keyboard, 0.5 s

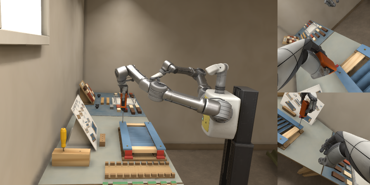R 153 338 2000, 0 100 0, -99 0 -13, 18, tips 16 34 134, 26 68 135, 7 68 135, -11 43 71. L -84 383 1741, 1 100 -3, -8 -3 -100, 36, tips 14 -24 134, 25 -75 135, 7 -76 135, -11 -73 131. Base. Camera 1475, 1 18 98, 100 -6 0

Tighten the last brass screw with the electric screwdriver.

L> f3 e1 x15
